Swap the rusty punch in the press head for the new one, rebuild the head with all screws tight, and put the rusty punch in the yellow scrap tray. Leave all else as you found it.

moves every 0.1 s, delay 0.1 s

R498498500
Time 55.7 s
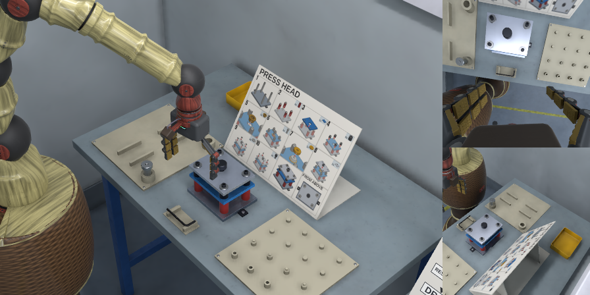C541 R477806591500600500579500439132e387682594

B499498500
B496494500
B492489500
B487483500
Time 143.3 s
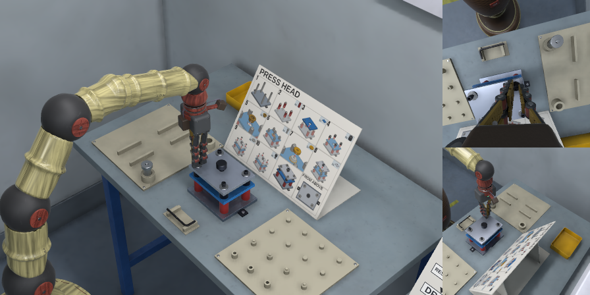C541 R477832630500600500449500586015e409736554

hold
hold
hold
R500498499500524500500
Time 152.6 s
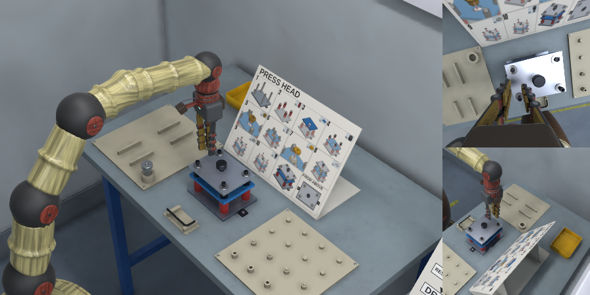C541 R486827637500600500541500409025e416740560

R506499503500551499500
R505499504501550500500
R506499504501550500500
R506499503500551500500
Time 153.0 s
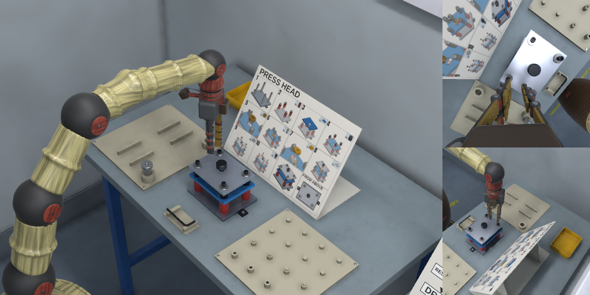C541 R488827639500600500466500406025e418742562

R506499504500551499500
R505499504500550499500
R505500504500550500500
R506501503500551500500
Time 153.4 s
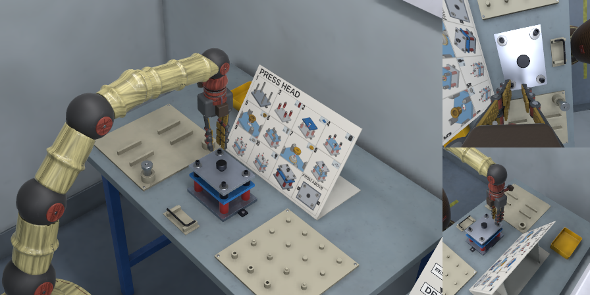C541 R491827641500600500411500455025e420744564

R505501503500551500500
R503503502500550499500
R502504501500545499500
R500502500501528500500
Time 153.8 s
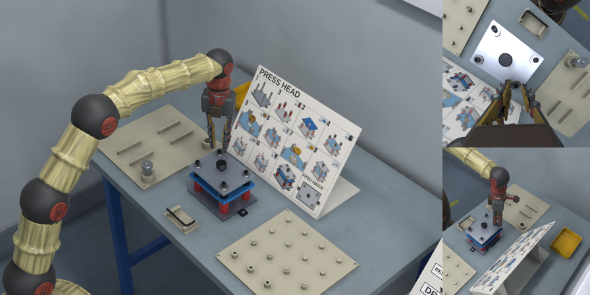C541 R493829643500600500404500528025e422746566

R500500499501510500500
hold
hold
R499503499
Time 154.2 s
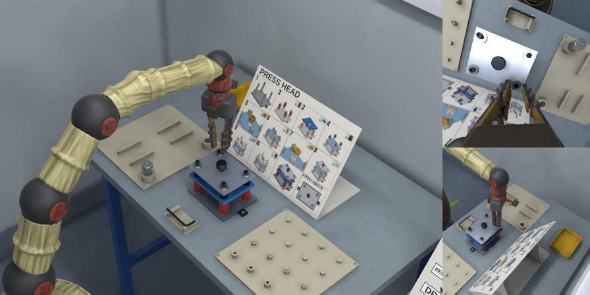C541 R493829643500600500410500544025e422746566

R498508499
R498509499
R499505499
R500502499
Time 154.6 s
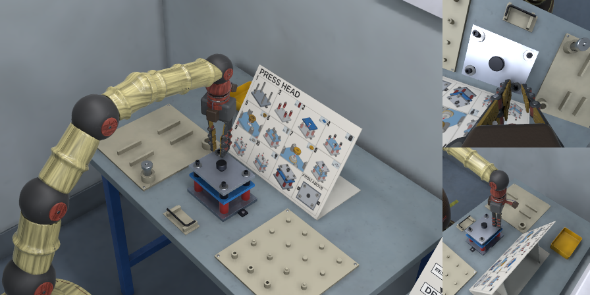C541 R493833643500600500410500544025e422746567

hold
R500498499500500500475
hold
hold
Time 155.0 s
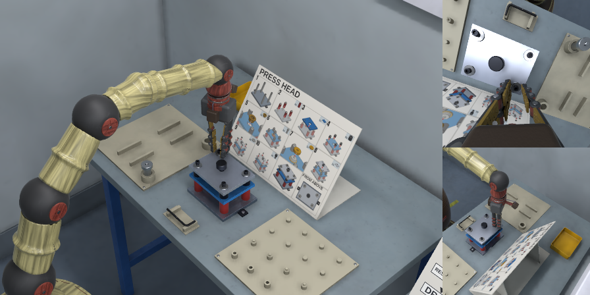C541 R493833643500600500410500544025e422746567

R499499498
hold
hold
hold
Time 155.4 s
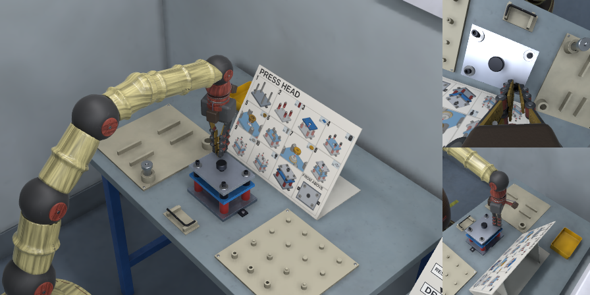C541 R493833643500600500410500544011e422746567

hold
hold
hold
hold
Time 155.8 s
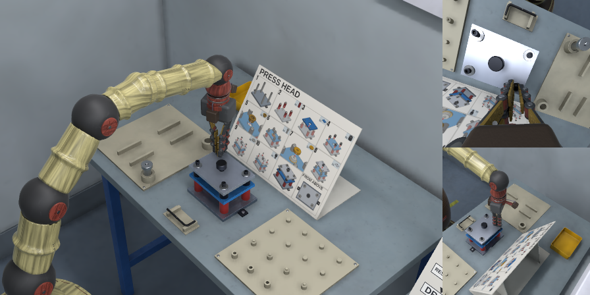C541 R493833643500600500410500544010e422746567

hold
R500498498500476500500
R500498498500452500500
R500499498500442500500
R500498498500441500500
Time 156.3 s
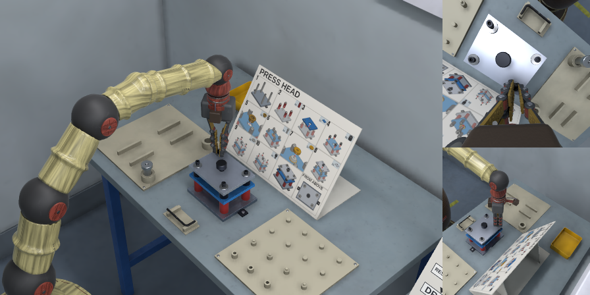C541 R493833643500600501401500511010e422746566

R500498498500442500500
R500498498500442500500
R500498498500442500500
R500498498500442500500
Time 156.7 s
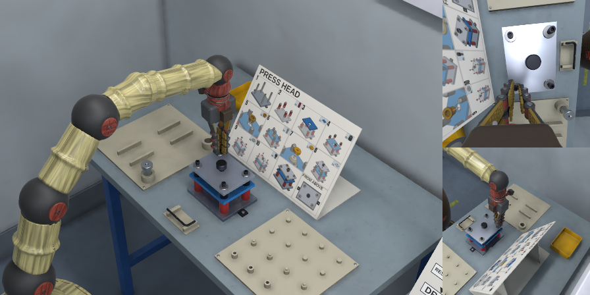C541 R493833643500600500428500430010e422746566

R500498498500442500500
R500498498500442500500
R500498498500442500500
R500499498500442500500
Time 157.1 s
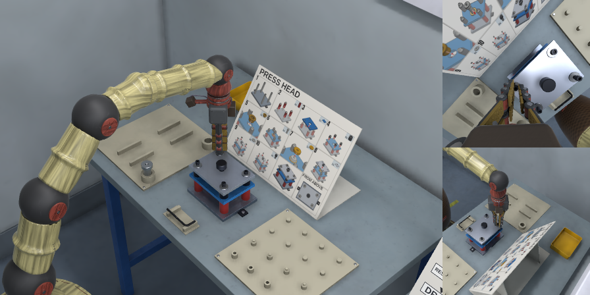C541 R493833643500600500507500400010e422746566

R499499499500442500500
R499499499500442500500
R499498499500442500500
R499498498500442500500
